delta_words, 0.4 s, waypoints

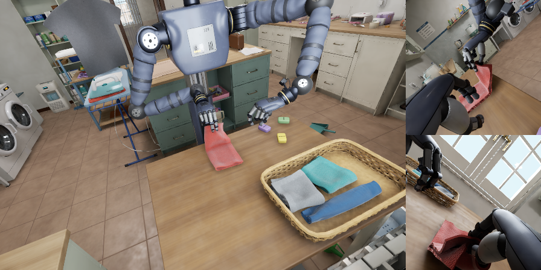R -23 489 699, 14 85 -51, 23 -53 -81, 0, tips 13 36 125, 22 50 126, 3 50 125, -10 43 56, -22 42 51. L 161 481 694, -37 93 -4, 92 37 9, 29, tips 15 -25 124, 24 -69 126, 7 -69 125, -10 -40 66, -22 -39 59. Base. Camera 584, -9 59 80, 99 15 0

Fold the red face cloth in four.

R right 10 up 12 near 36 tipaway 15 tipleft 4t505528488i497485493m502487493r500500500l501500500 L right 0 open 1t500500500i500501500m500501500r500500500l500500500 B500500500
